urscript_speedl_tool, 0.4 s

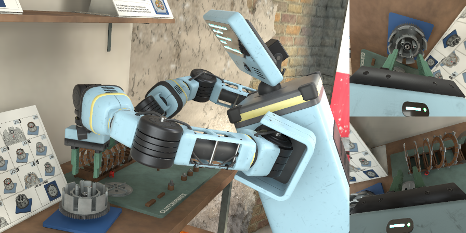R -181 461 1408, -64 71 31, 43 0 90, 27. L -204 460 1172, 0 100 0, -98 0 22, 50. Base. Camera 602, 2 24 97, 100 -9 0

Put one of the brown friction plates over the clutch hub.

speedl(in_tool([-0.002, 0.000, 0.038, 0.01, -0.01, -0.01]), a=5) # right
rq_move(203) # right
speedl(in_tool([0.000, 0.000, 0.000, 0.00, 0.00, 0.00]), a=5) # left
rq_move(138) # left
set_base([0.000, 0.000, 0.000])
